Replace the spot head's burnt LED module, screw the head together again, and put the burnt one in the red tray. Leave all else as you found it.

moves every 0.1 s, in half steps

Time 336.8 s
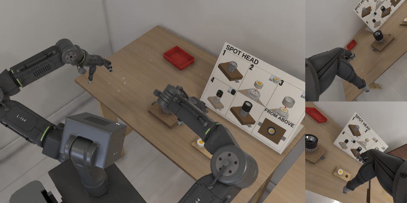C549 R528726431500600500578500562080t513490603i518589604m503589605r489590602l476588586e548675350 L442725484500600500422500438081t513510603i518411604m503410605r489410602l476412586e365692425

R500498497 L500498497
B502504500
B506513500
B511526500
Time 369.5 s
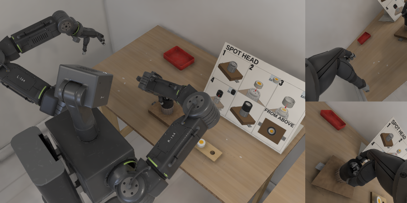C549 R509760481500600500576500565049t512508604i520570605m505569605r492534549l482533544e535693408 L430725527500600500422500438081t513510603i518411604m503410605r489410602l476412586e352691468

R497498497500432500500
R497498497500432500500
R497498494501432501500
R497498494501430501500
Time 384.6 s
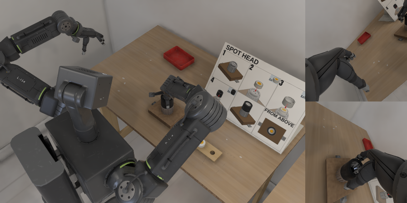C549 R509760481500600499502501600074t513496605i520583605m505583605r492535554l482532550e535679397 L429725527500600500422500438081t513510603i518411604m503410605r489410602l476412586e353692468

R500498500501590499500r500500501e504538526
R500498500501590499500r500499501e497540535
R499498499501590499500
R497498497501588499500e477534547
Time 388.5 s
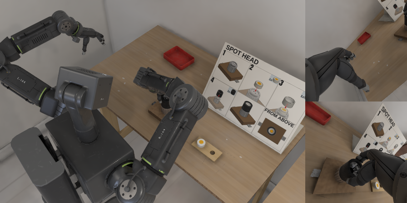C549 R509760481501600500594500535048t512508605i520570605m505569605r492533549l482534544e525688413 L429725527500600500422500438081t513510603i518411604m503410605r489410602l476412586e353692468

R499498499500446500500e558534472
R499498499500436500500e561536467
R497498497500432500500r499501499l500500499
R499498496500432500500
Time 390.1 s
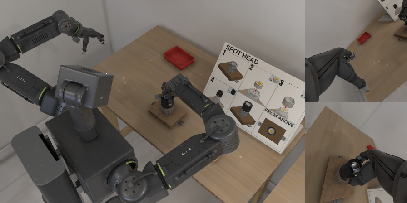C549 R509760482501600500474500596048t512509605i520571606m505570606r491535547l482535543e550703393 L429725528500600500422500438081t513510603i518411604m503410605r489410602l476412586e352691468

R497496494500432503500
R497496494500432503500
R497496494500430503500
R497496494499430501500
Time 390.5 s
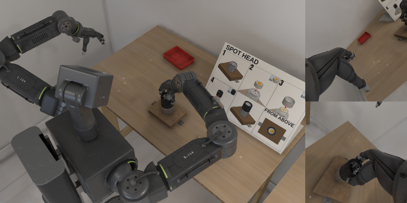C549 R509760482500600501435500576048t513509605i520571606m505570606r491536547l482535543e550713395 L429725528500600500422500438081t513510603i518411604m503410605r489410602l476412586e352691468

R496496493499430501500e478532538 Le503500503
R496496493500430500500
R497496494500432500500e468508545 Le501500501
R497496494499434501500e462494547
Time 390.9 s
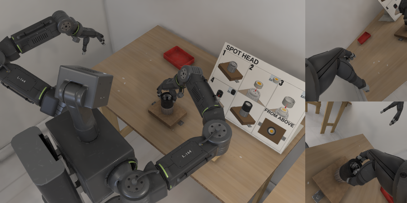C549 R509760482500600501411500545048t513509605i520571606m505570606r491536547l482535543e546718401 L429725528500600500422500438081t513510603i518411604m503410605r489410602l476412586e353691468

R499496493499438501500e460482549
R499494493499448501500
R499494493500462500500e471484534
R499496493499478499500
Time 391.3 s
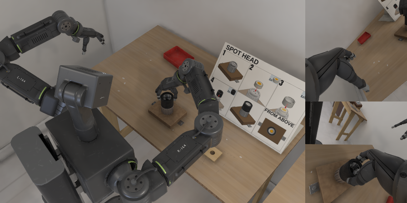C549 R509760482499600501401499516048t513509605i520571606m505570606r491536547l482535543e541716407 L429725528500600500422500438081t513510603i518411604m503410605r489410602l476412586e353691468

hold
hold
hold
hold
R500494492t502511499i499493500m500493499
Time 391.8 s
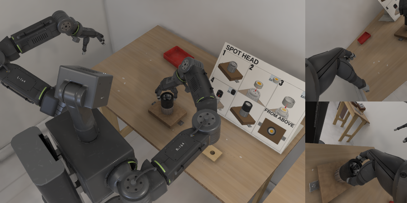C549 R509760482500600501401500511048t513509605i520571606m505570606r491536547l482535543e540715409 L429725528500600500422500438081t513510603i518411604m503410605r489410602l476412586e353691468

R502496490500504500500t499500500i500499500m500499500e501490499
R502496490499514501500t500499500i500501500m500501500
R502496490499526501500t500498500i500502500m500501500
R502496493497548500500t501498500i500502500m500502500
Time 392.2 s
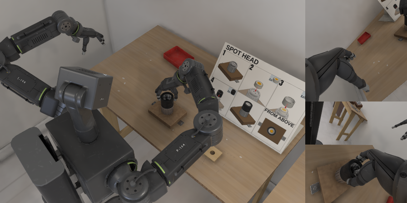C549 R509759482500600500402500520053t512507605i520573606m505573606r491536547l482535543e541713407 L429725527500600500422500438081t513510603i518411604m503410605r489410602l476412586e353692468

R500498494499568499500t501497500i500502500m500502500e534470454
R500498497500582500500t501492500i500509500m500508500r500499503l500500502
R499498496501586501500t501490500i500511500m500511499l500499503
R499500496500588503500t500492500m500509499r500498506l501498505e515432457
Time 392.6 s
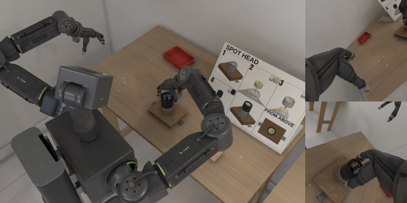C549 R509759482501600500417501556068t513500605i520582606m505580606r491535549l482535544e547708399 L429725527500600500422500438081t513510603i518411604m503410605r489410602l476412586e353691468

R497498494500588503500i500501499m500503499l500499502
R499498496501588501500r500500503l500500501
R499498496501588501500r500500502l500500501e461392492
R499498496501586501500r500500502e447400504
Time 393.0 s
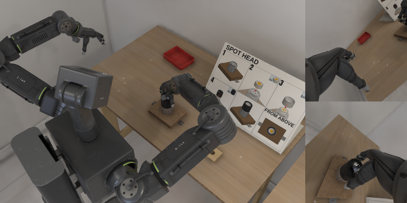C549 R509760481500600500460500592074t512496605i520582605m505583605r491534554l482533547e544692395 L429725527500600500422500438081t513510603i518411604m503410605r489410602l476412586e353691468

R497498494501586501500e444418510
R499498496500586500500l500500501e457450515
R499498496500588500500r500500501l500500501e478486517
R499498499503590500500l500500501e496520522
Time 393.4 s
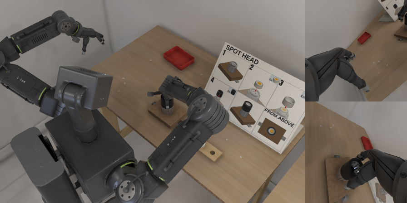C549 R509760481500600499509501600074t512496605i520583605m505583605r491534555l482533548e537682397 L429725527500600500422500438081t513510603i518411604m503410605r489410602l476412586e353691468

R500498500503590500500l500500501e495528531
R500498500503590500500l501500502
R500498500501588499500
R497498500500588497500e467524551
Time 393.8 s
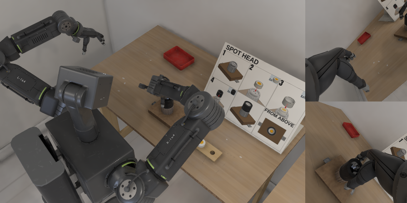C549 R509760481500600500556500583074t512496605i520583605m505583605r491534556l482533550e535685402 L429725527500600500422500438081t513510603i518411604m503410605r489410602l476412586e353691468

R499498499500588497500e477548553
R499500496500586500500
R500500494500582500500e458520549
R499500496500566500500e447492539
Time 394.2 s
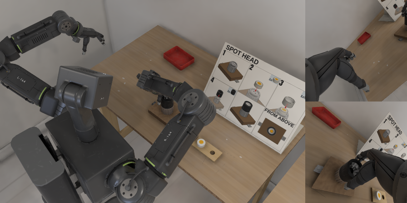C549 R509760481500600501588500548074t512496605i520583605m505583605r491534556l482533550e531690410 L430725527500600500422500438081t513510603i518411604m503410605r489410602l476412586e353691468

R497498497499548499500e446480529
R497498497499528499500
hold
hold
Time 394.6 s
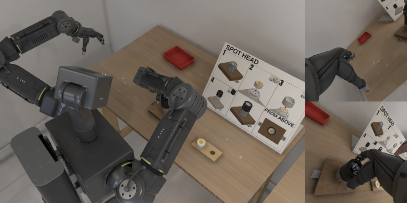C549 R509760481501600500595499532074t512496605i520583605m505583605r491534556l482533550e524688413 L429725527500600500422500438081t513510603i518411604m503410605r489410602l476412586e353691468

hold
hold
hold
Rt500504499i500493500m500494500
hold
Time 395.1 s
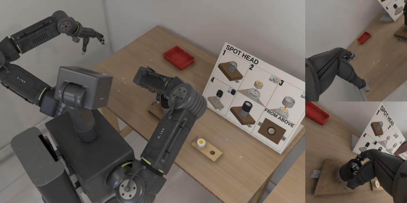C549 R509760481501600500595499532072t512497605i520581605m505582605r491534556l482533550e524688414 L429725527500600500422500438081t513510603i518411604m503410605r489410602l476412586e353692468

Ri500494500
Rt500505500i500494500m500495500
Rt500507500i500493500m500495500
Rm500495500
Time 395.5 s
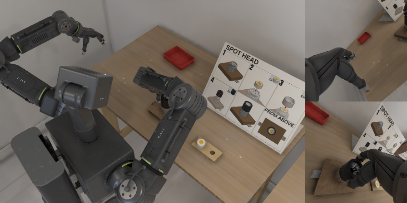C549 R509760481501600500595499532055t512505604i520572605m505574605r491534556l482533550e524688414 L429725527500600500422500438081t513510603i518411604m503410605r489410602l476412586e353692468

Rt500506500i500494500m500495500
Rt500506500i500499500m500495500
Rt500501500m500495500
Rm500495500
Rt501508500i499495500m500497500r500500499l500500499
Rt501517499i499491500m500494499r500500497l500500498
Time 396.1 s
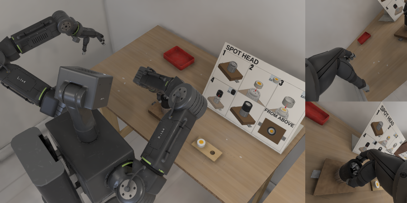C549 R509760481501600500595499532050t513507604i520571605m505569605r491534555l482533550e524688414 L429725527500600500422500438081t513510603i518411604m503410605r489410602l476412586e353692468

Rt501524497i499488499m500491498
Ri499488499l500500498
Ri499487499m500489498r500500498l501500498
Rr500500498
Rr500500498l501500498
R500498497500490500500
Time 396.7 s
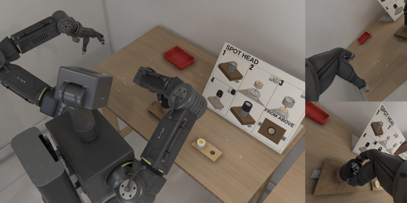C549 R509760481501600500595499532048t512508604i520570605m505569605r492534551l483533547e524688414 L429725527500600500422500438081t513510603i518411604m503410605r489410602l476412586e353692468

R499498496500478500500t502523497m500490498r500500498l500500498e523512490
R499498496500462500500e544524480
R499498496501448501500e558536472
R500498497501438501500r500501498l500501498e563538465
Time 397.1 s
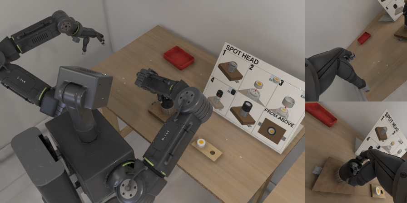C549 R509760481501600500587500549048t513509605i520570605m505569605r492534550l482533545e530690411 L429725527500600500422500438081t513510603i518411604m503410605r489410602l476412586e353692468

R500498497501432501500
R500498497500432500500
R497498497500432500500
R499498496500432500500t500522496r500501499l500501499
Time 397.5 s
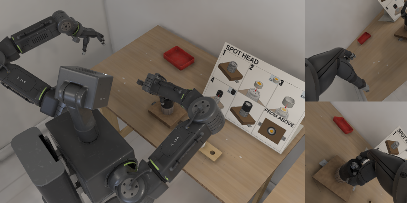C549 R509760481500600500566500575048t513509605i520571605m505569605r492535548l482534543e538694404 L429725527500600500422500438081t513510603i518411604m503410605r489410602l476412586e353691468

R499498496500432500500
R499498496501432501500
R499498496501432501500
R499498496501432501500e527516470
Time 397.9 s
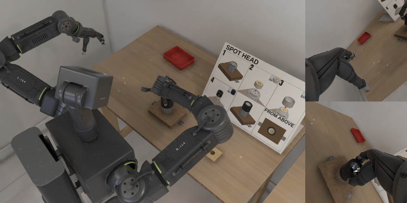C549 R509760481500600500527500596048t512509604i520571605m505570605r492535547l482535542e545697398 L429725527500600500422500438081t513510603i518411604m503410605r489410602l476412586e353691468

R499498496500432500500
R499496496500432500500
R499496496501432501500
R499496496501432501500
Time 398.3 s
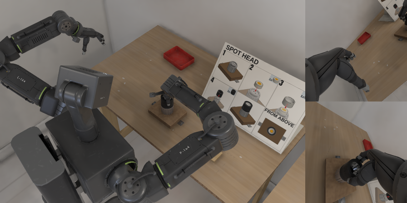C549 R509760482501600500488500599048t511510604i520571605m504570605r492535547l482535542e548700394 L429725528500600500422500438081t513510603i518411604m503410605r489410602l476412586e353691468

R499496496501432501500
R499496496499432501500
R499496496499430501500t503520497i499485498m501487497r500501500
R499496496499430501500
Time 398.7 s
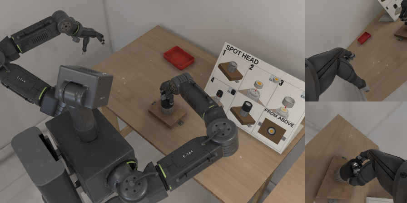C549 R509760482501600500451500587048t511510604i520571605m505570605r492536547l482535542e550708393 L429725528500600500422500438081t513510603i518411604m503410605r489410602l476412586e353691468

R499496496500430503500
R497496494500432503500
R497496494500432500500e478530536
R497496494500432500500e472514544
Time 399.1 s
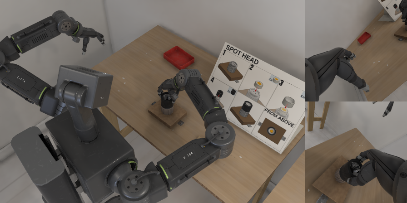C549 R509760482500600500421500562048t511509604i520571605m505570605r492536547l482535542e549716398 L429725528500600500422500438081t513510603i518411604m503410605r489410602l476412586e353691468

R497496494500432500500 Le500506506
R499496496499432501500t504521497i499486499e463496549 Le500506506
R499496496499436501500e457484551
R500494494499448501500
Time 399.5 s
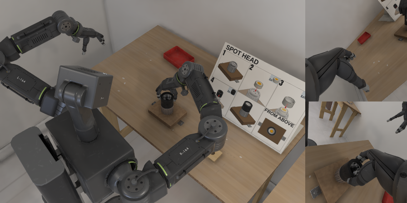C549 R509760482500600500404500528048t512509604i520571605m505570605r492536547l482535542e543716405 L429725527500600500422500438081t513510603i518411604m503410605r489410602l476412586e353692468

R499494493500464500500e473484532
R499494493500478500500
hold
hold
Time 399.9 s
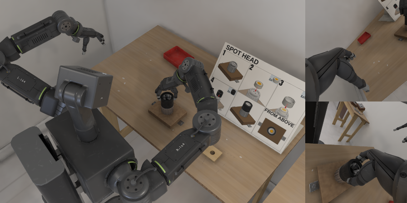C549 R509759482499600501401499511048t512509605i520571605m505570605r492536547l482535542e540715408 L429725528500600500422500438081t513510603i518411604m503410605r489410602l476412586e353692468

hold
hold
R500496492499502499500t502511499i499493500m500494499
R502496490499504499500t500501500i500500501m500500501e500488500
R502496490497514500500t500499500i500501500m500501500
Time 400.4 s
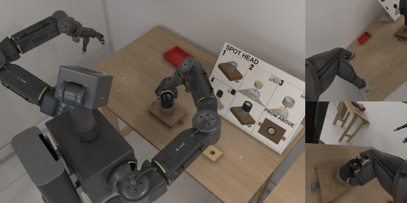C549 R509759482500600501401500511050t511509605i520572606m505571606r492536547l482535542e540714408 L429725528500600500422500438081t513510603i518411604m503410605r489410602l476412586e353692468

R502496493499528501500t501498500i500501500m500501500
R500498494499548501500t501498500i500501499m500501499
R500498494500568500500t501497500i500502500m500501500e534472457
R499498496500580500500t501491500i500508500m500507500r500498502l500499503
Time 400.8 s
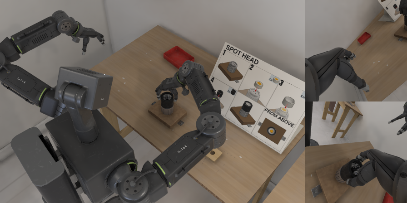C549 R509759482500600500406500534055t512506605i520574605m505574605r492536547l482535542e544712403 L429725527500600500422500438081t513510603i518411604m503410605r489410602l476412586e353692468

R499498496500586500500t501489500i500511500m500512499r500498503
R499498496500588503500r500498506l500498505e514432458
R499498496500588503500t500496500i500502500m500504500l500499503
R499498496501588501500
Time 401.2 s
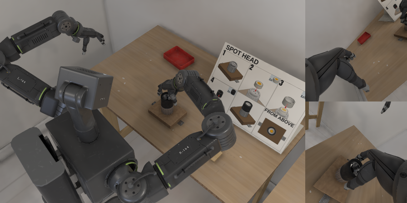C549 R509759481500600500434501575076t513496605i520584605m505585605r492534552l482533547e547701396 L429725527500600500422500438081t513510603i518411604m503410605r489410602l476412586e353692468

R499498496501588501500r500500503l501500503e461392495
R499498496501588501500m500499500e449398503
R499498496501588501500e446418511
R499498496501586501500l500500501e458450516
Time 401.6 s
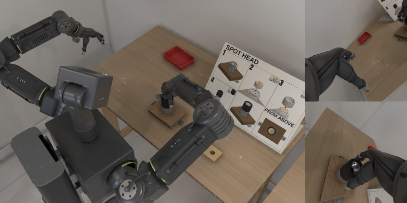C549 R509760481500600500478500598074t512496605i520583606m505583605r492534555l483533550e540684396 L429725527500600500422500438081t513510603i518411604m503410605r489410602l476412586e353692468

R497498497500588500500e478488517
R499498499501588499500e496520522
R500498500501590499500e495530531
R500498500503590500500
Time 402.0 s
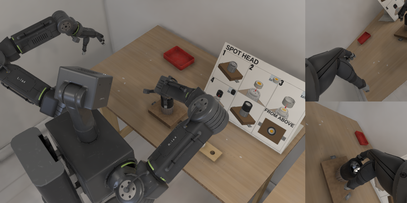C549 R509760481500600499528501596074t512496605i520583606m505583605r492534555l482533550e537684399 L429725527500600500422500438081t513510603i518411604m503410605r489410602l476412586e353692468

R499498499501590499500
R499498499501588499500e466520549
R499498499500588497500e476546551
R500500497500586500500
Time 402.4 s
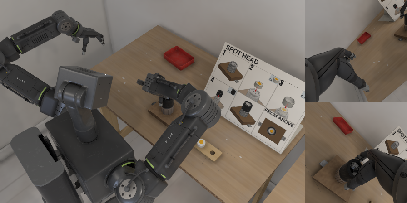C549 R509759481500600501571500571074t512496605i520583606m505583605r492534555l482533550e533687406 L429725527500600500422500438081t513510603i518411604m503410605r489410602l476412586e353692468

R499500496500582500500e458520549
R499500496499566499500e445490541
R496498496499548499500e447478531
R497498497499528499500
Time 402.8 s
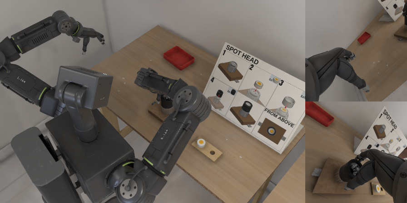C549 R509760481500600500593500537074t512496605i520583606m505583605r492534555l482533550e526688413 L429725527500600500422500438081t513510603i518411604m503410605r489410602l476412586e353692468

R499498496
hold
hold
hold
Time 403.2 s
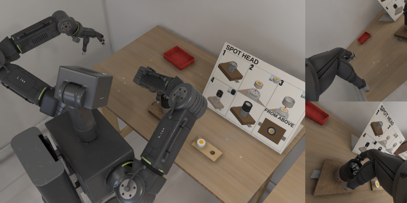C549 R509760481501600500595499532074t512496605i520583606m505583605r492534555l482533550e524687414 L429725527500600500422500438081t513510603i518411604m503410605r489410602l476412586e353692468

hold
Rt500504500i499496500m500495500
hold
Rt500504500m500495500
Rt500503500i500497500m500495500
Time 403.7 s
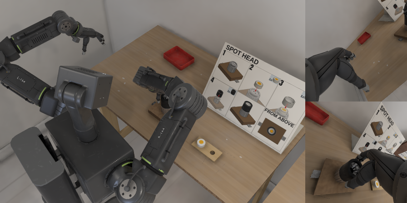C549 R509760481501600500595499532065t512500605i519579606m505578605r492534555l482533550e524687414 L429725527500600500422500438081t513510603i518411604m503410605r489410602l476412586e353692468

Rt500504500m500495500
Ri500497500m500495500
Rt500503500i500497500m500495500
Rt500503500m500495500
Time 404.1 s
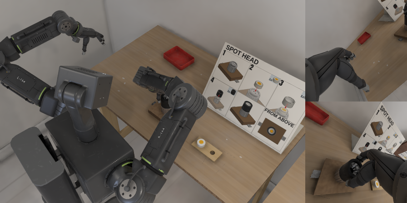C549 R509760481501600500595499532058t513503605i520575606m505573605r492534555l482533550e524688414 L429725527500600500422500438081t513510603i518411604m503410605r489410602l476412586e353692468

Rt500503500i500497500m500495500
Rt500503500i500497500m500495500
Rt500504500m501500500
Ri500497500
Rt500499500i500497500
Rt500499500i500502500
Rt500507500i500498500m500495499r500500499l500500499
Rt501517498i500494499m499491498r500500497l500500498
Rt501523497i500490499m499489498
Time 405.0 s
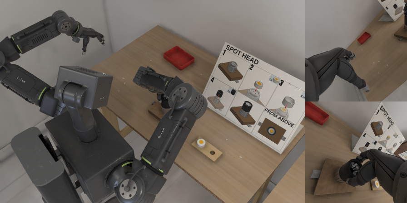C549 R509760481501600500595500532049t512508605i520571605m505570605r492534554l482533549e524688414 L429725527500600500422500438081t513510603i518411604m503410605r489410602l476412586e353692468

Rt501521497l501500498
R500498497500498500500t501522496i499489499m500487497r500500498l501500498
R500498497500490500500r500500498
R500498497500478500500r500500498l500500498e523512490
R500498497501462501500r500500498l500500498e544524480
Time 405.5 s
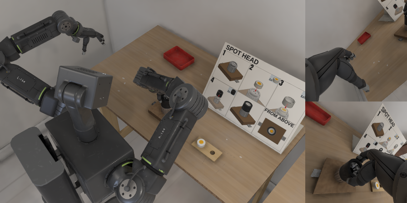C549 R509760481501600500593500537048t512509604i520571605m505569605r492534551l483533546e525688413 L429725527500600500422500438081t513510603i518411604m503410605r489410602l476412586e353692468

R500498497501446501500e557536471
R500498497501438501500r500500498l500500498e562538464
R500498497500434500500
R500498497500432500500
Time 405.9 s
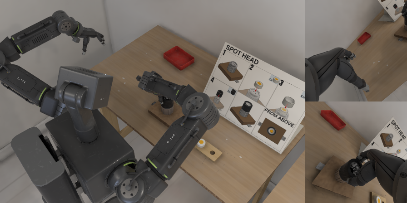C549 R509760481500600500579500561048t513509604i520571605m505569605r492534549l483533545e535693407 L430725527500600500422500438081t513510603i518411604m503410605r489410602l476412586e353692468

R499496499500432500500r499501499l500501499
R499496499500432500500
R497496497501432501500
R497496497501432501500
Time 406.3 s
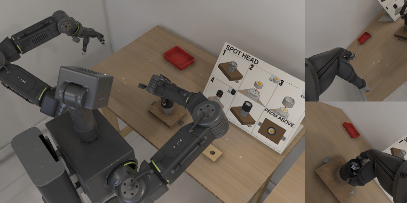C549 R509760482501600499550500587048t512509604i519571605m505569605r491534548l482534543e542696401 L430725527500600500422500438081t513510603i518411604m503410605r489410602l476412586e353692468

R497496497501432501500r500501499l500501499
R497496497501432501500e527514470
R497496497501432501500
R499496496500432500500
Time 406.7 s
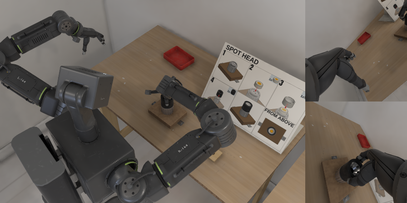C549 R509760482500600500508500600048t511509604i519571605m505569605r492535547l482535543e547698396 L430725527500600500422500438081t513510603i518411604m503410605r489410602l476412586e353692468

R499496496500432500500
R499496496500432500500
R497496497501432501500
R497496497501432501500
